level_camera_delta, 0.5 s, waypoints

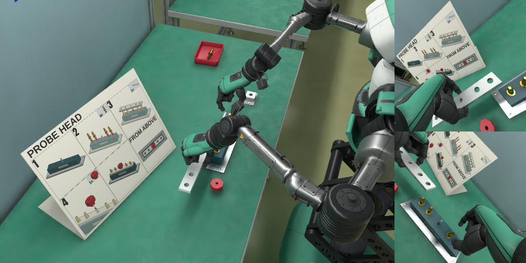R 109 924 1015, 3 100 -1, -100 3 6, 19, tips 15 23 124, 15 71 126, 6 43 74, -10 41 66, -21 39 59. L 2 927 787, 0 100 0, 94 0 -33, 17, tips 15 -24 124, 15 -67 125, 7 -45 63, -10 -43 56, -22 -42 51. Base. Camera 1036, 0 71 70, 100 0 0

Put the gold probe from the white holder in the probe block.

R511476519500500500499t500500500i500499500m500500500r500500500l500500500 L513499526500500500485t501479494i503520494m500500500r500500500l500500500 B500500500
